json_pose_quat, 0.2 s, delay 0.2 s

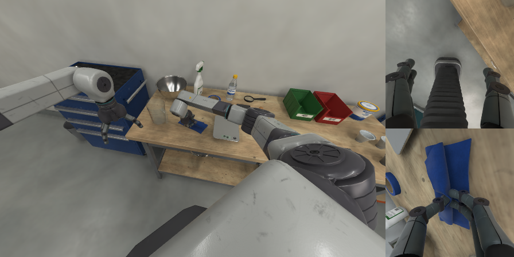R 603 -405 36, 18 -48 -86, -30 80 -52, 0, tips 0 -8 146, 12 6 146, -12 6 146. L 554 -12 236, 0 0 -100, 0 -100 0, 126, tips 0 75 145, 12 -74 147, -12 -74 147. Camera 81 -47 683, 54 -39 -75, -56 -83 2
{"right": {"position": [0.603, -0.405, 0.036], "rotation": [0.047, -0.173, 0.948, -0.263], "gripper": 0.000, "thumb": [0.000, -0.008, 0.146], "index": [0.012, 0.006, 0.146], "middle": [-0.012, 0.006, 0.146]}, "left": {"position": [0.554, -0.012, 0.236], "rotation": [0.001, -1.000, 0.000, 0.001], "gripper": 0.126, "thumb": [0.000, 0.075, 0.145], "index": [0.012, -0.074, 0.147], "middle": [-0.012, -0.074, 0.147]}}

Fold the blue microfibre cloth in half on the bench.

{"right": {"position": [0.604, -0.406, 0.034], "rotation": [0.026, -0.176, 0.972, -0.151], "gripper": 0.029, "thumb": [0.000, -0.027, 0.145], "index": [0.012, 0.027, 0.146], "middle": [-0.012, 0.026, 0.147]}, "left": {"rotation": [0.000, -1.000, 0.000, 0.001]}}
